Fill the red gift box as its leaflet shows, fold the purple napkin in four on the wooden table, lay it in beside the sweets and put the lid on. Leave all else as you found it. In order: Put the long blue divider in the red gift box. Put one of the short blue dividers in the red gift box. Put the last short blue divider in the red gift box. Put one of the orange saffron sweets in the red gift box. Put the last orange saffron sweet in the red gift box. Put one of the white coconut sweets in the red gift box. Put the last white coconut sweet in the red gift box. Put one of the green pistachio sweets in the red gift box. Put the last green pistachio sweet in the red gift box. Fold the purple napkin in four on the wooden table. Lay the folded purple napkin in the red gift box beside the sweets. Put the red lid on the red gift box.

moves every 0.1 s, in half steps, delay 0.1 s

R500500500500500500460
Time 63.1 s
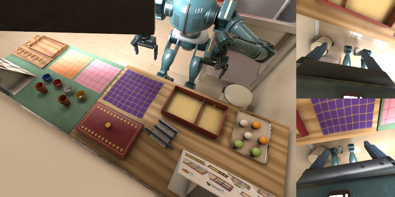C558 R487654419500600499409501542110e447631475 L575665391500600501409499542110e641642405

R494506510500500500460
R484518523500500500460e477498531
R469534543500500500460e459490559
R457550563500500500460e448484586
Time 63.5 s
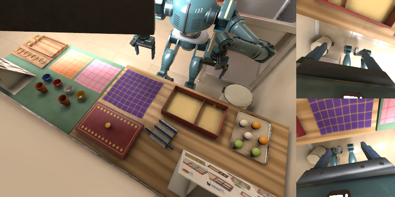C558 R484658424500600499409500542082e442630481 L575665391500600501409499542110e641641405

R448560578500500500460e447478607
R445562581500500500460e455494607
R445562581501500497462e463516608
R447564580
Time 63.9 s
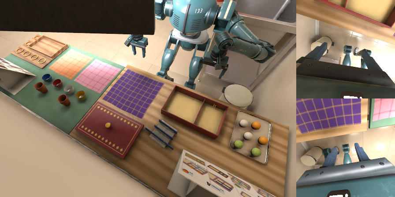C558 R472671441500600499409501542046e432630504 L575665391500600501409499542110e641641405

R455552568
R468538550501500502500
R480522527
hold
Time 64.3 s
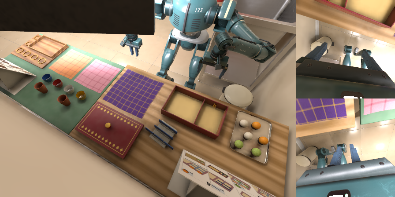C558 R464680452500600499409501542026e429633519 L575665391500600501409499542110e641641405

hold
hold
hold
R501494502 L500494500
R501480502e500480500 L500480500e497484499
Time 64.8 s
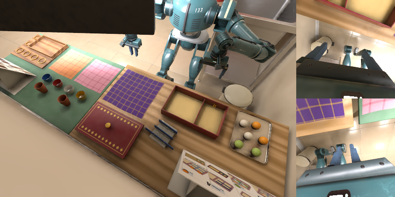C558 R464680452500600499409500542026e429633519 L575665391500600501409499542110e641641405

R500464500e500462500 L500464500e500466500
R500454500e500452500 L500456500e500454500
R500456500e500456500 L500458500e500456500
R500466500e500464500 L500464500e500464500
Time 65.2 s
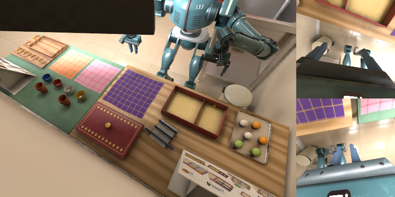C558 R464672452500600499409500542026e429624519 L575657391500600501409499542110e641633405

R500482500e500480500 L500480500e503478501
hold
hold
hold
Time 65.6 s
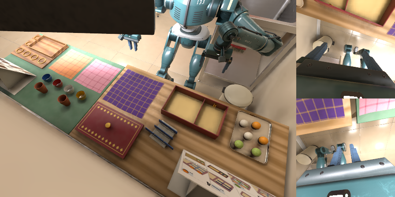C558 R464669452500600499409500542026e429622519 L575654391500600501409499542110e641630405

hold
B502500500
B510501497
B524503493
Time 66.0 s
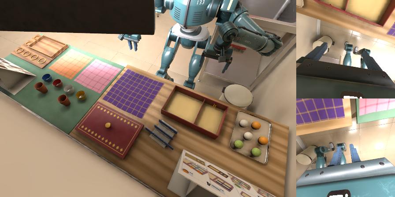C558 R464668451500600499409500542026e429622518 L574653390499600500410499543110e641630404

B539505489
B550506486
B557507484
B559507483
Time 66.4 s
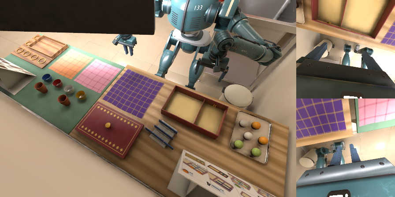C558 R455668436500600499411500546026e423622504 L563653370500600500411499546110e630630382

B557506483
B551505485
B540505488
B526504492
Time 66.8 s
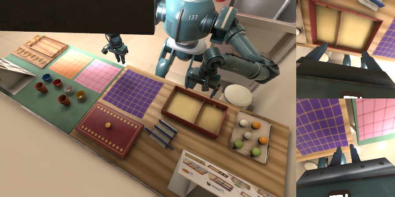C558 R444669420500600499413500550026e416622490 L549654349500600501413499550110e617630358

B511502497
hold
hold
hold
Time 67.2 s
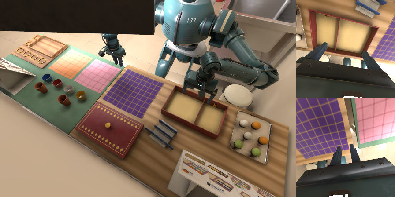C558 R443668418500600499414500550026e415622488 L548653347500600501414499550110e615630355

hold
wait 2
E506502
E525508
E547515
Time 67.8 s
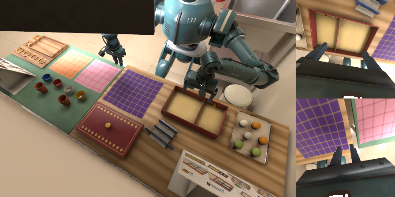C558 R443668418500600499414500550026e415622488 L548653347500600501414499550110e615630355

E557519
E546515
hold
hold
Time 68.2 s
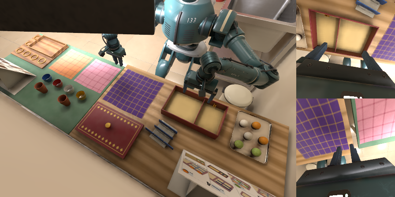C558 R443668418500600499414500550026e415622488 L548653347500600501414499550110e615630355

hold
hold
hold
hold
L489506491500490500460e495490497
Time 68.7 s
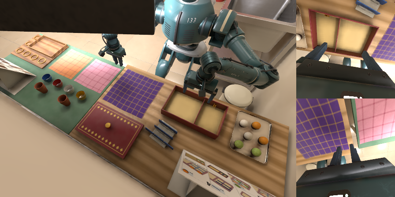C558 R443668418500600499414500550026e415622488 L548653347500600501414499550110e615630355

L475514478500478500460e486484494
L456526463500462500460e470478490
L439536449500448500460e459466487
L430542440498436501460e444464486
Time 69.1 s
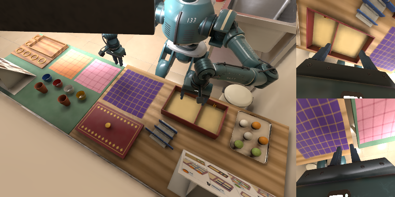C558 R443668418500600499414500550026e415622488 L539659340500600501403500526080e610625353

L424544433498430501460e430484488
L419546430498428501460
L419548430498428501460
L419550430498428501467
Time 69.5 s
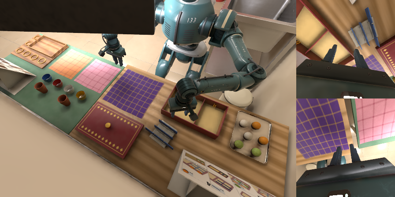C558 R443668418500600499414500550026e415622488 L523668325500600501403500474044e592624351

L419548432498430501500
L428544440498436501500
L436536446498444501500
L450528459498456501500
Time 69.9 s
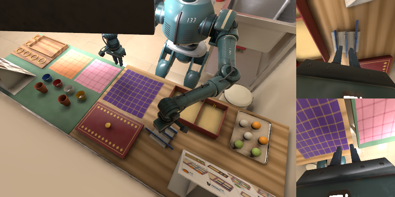C558 R443668418500600499414500550026e415622488 L507678311501600501426501433020e568626354

L462522472498468501500
L478512483496482501500
hold
L499502496498498501500
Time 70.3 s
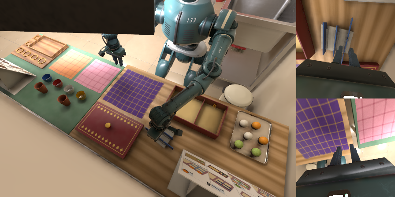C558 R443668418500600499414500550026e415622488 L502680307500600500437500422020e557626359

L499502498
hold
hold
hold
L498514501
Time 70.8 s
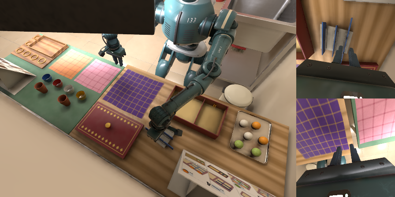C558 R443668418500600499414500550026e415622488 L502681307500600500437500422020e556626359

L497528503
L497536503
L498534501
L500532500
